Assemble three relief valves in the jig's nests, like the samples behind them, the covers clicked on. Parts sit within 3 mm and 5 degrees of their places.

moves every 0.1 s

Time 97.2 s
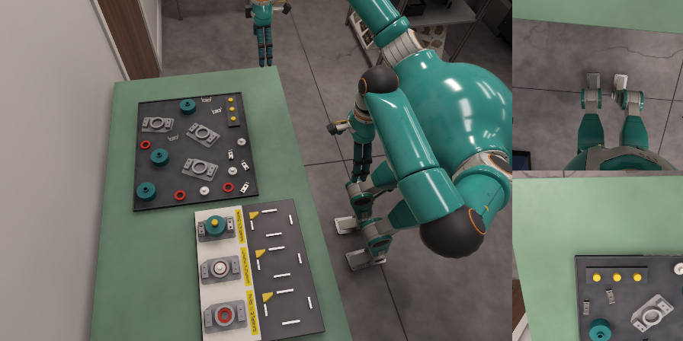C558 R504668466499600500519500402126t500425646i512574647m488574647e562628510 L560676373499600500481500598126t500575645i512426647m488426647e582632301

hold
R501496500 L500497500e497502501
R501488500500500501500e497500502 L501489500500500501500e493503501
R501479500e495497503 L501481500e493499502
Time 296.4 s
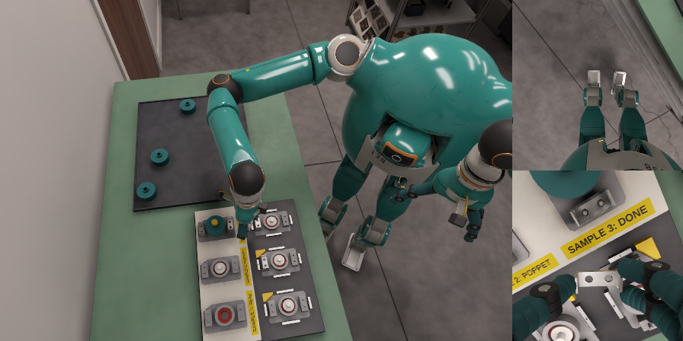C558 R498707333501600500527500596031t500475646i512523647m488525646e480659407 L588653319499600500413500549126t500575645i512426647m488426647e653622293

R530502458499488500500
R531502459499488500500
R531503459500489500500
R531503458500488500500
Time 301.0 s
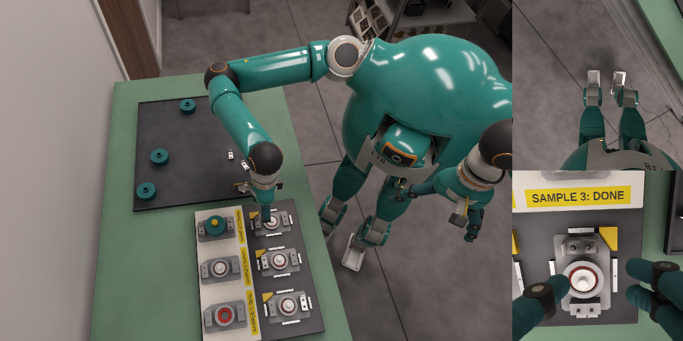C558 R505706349500600500482500598042t500470646i512529647m488529647e478656416 L588653319499600500413499549126t500575645i512426647m488426647e653622293

R479502549
R479502549
R479502549
R480503549
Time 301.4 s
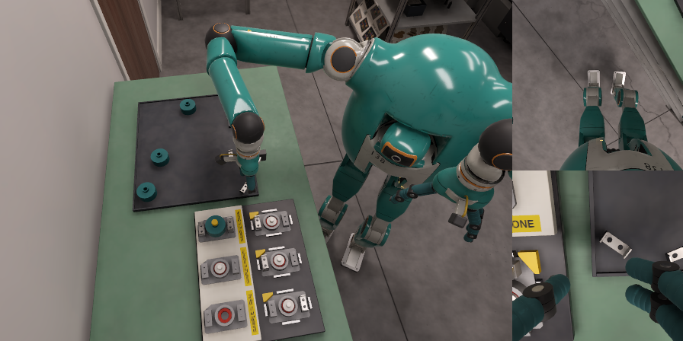C558 R495707371500600500483500598042t500470646i512529647m488529647e478645441 L588653319499600500413499549126t500575645i512426647m488426647e653622293

R480504549
R480505549
R480507549
R481509545
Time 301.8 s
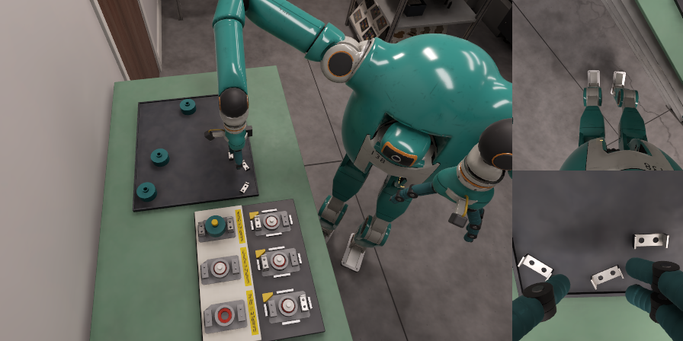C558 R486710393500600500483500598042t500470646i512529647m488529647e488622460 L588653319499600500413499549126t500575645i512426647m488426647e653622293

R483510540
R487511530
R491511520
R495507510
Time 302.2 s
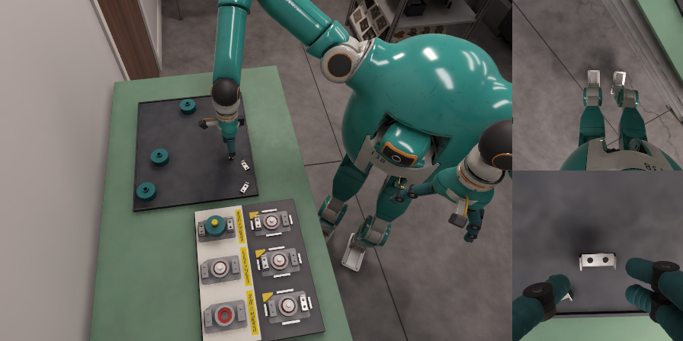C558 R481715405500600500483500599042t500470646i512529647m488529647e495611463 L588653319499600500413499549126t500575645i512426647m488426647e653622293

hold
R500500500
hold
R500501500
R501505498501501499500
R501511496
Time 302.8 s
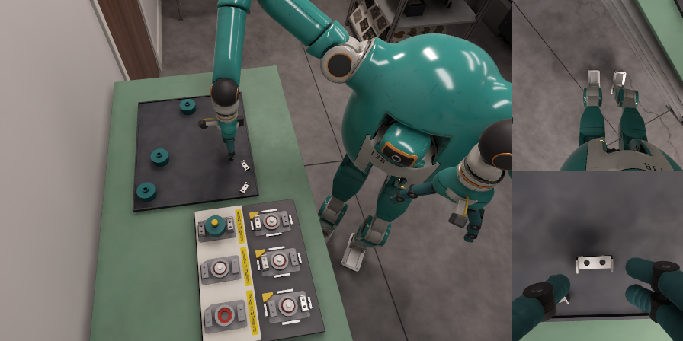C558 R481716404500600500483500599042t500470646i512529647m488529647e495612462 L588653319499600500413499549126t500575645i512426647m488426647e653622293

R500518497
R500521499
R500516500
R500508500
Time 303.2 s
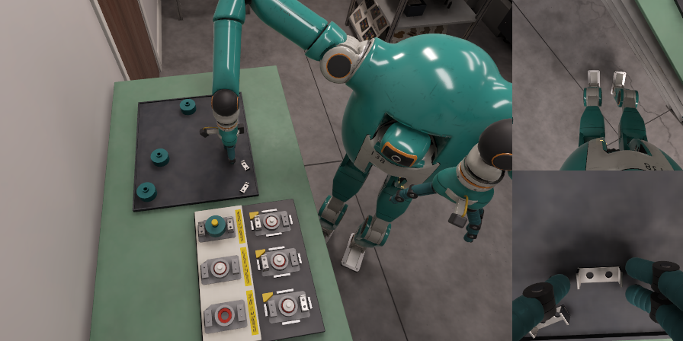C558 R481723404501600501484499599042t500470646i512529647m488529647e491618461 L588653319499600500413499549126t500575645i512426647m488426647e653622293

R500503500
hold
hold
hold
Rt500506500i500495500m500495500
